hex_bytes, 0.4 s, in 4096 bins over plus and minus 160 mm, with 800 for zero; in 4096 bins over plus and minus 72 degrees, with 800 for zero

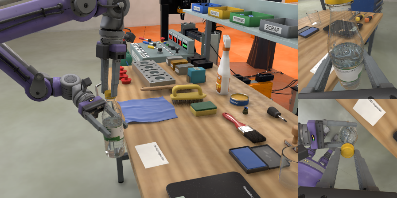R -121 306 740, -11 99 -12, 76 0 -65, 30. L -110 430 732, 69 35 -63, -67 0 -74, 59. Camera 1415, -1 41 91, 100 2 0

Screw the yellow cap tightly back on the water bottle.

800800800800800800FFF80080080080080080061D
